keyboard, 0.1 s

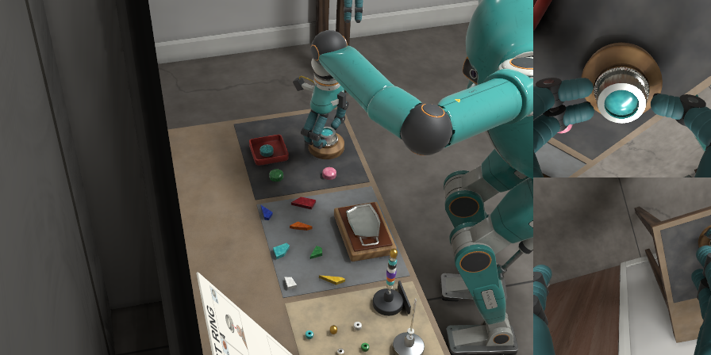R 172 1063 1726, 0 100 0, -5 0 -100, 126, tips 0 -75 146, 12 74 147, -12 74 147. L 109 1272 1495, 1 100 0, 59 0 80, 46, tips 0 32 130, 12 -31 131, -12 -31 131. Camera 1305, -1 68 73, 100 2 0

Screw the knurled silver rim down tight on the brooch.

L> q12
